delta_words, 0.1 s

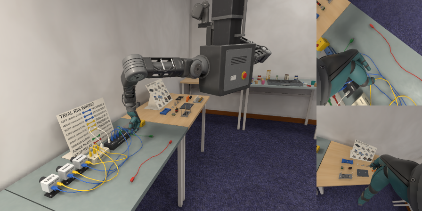R 431 129 1688, 0 100 0, -60 0 80, 96, tips 15 -12 123, 21 106 124, 4 106 125, -13 107 122. L -185 524 1109, -31 82 -49, -47 -58 -66, 14, tips 15 -26 124, 15 -66 125, 7 -43 74, -10 -40 66. Base. Camera 681, -1 30 95, 100 4 0

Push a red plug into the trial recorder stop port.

R right 0 L right 8 down 1 near 38 tipnear 5 cw 10 tipright 9 close 1t500500500i500500500m500500500r500500500 B500500500
